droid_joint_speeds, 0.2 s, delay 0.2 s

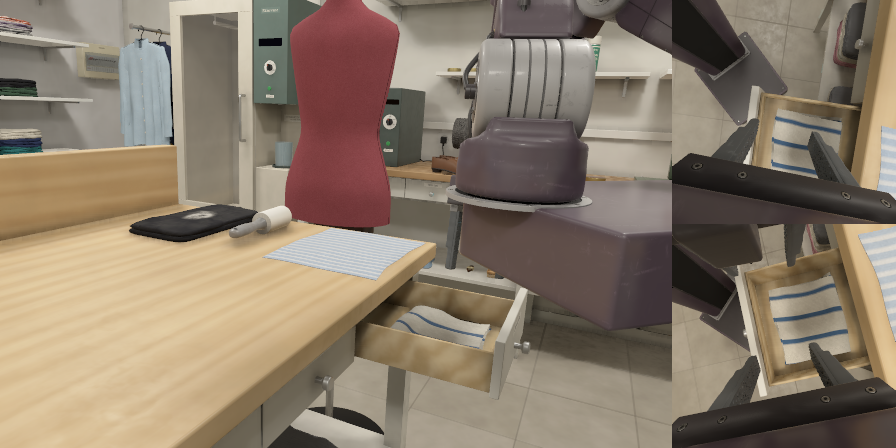R joints -15 47 99 21 45 -137, 396 -31 907, -21 21 -96, 71 70 0, 70. L joints -30 36 124 -6 31 167, 297 66 907, -13 14 -98, 76 65 -1, 70. Torso joints 708. Camera -385 535 1154, 93 -31 -22, -31 -95 4

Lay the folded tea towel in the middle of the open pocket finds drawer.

[0.00, -0.01, 0.00, 0.00, 0.01, 0.01, 0.36, 0.00, -0.01, 0.01, 0.00, -0.01, 0.01, 0.36, 0.001]
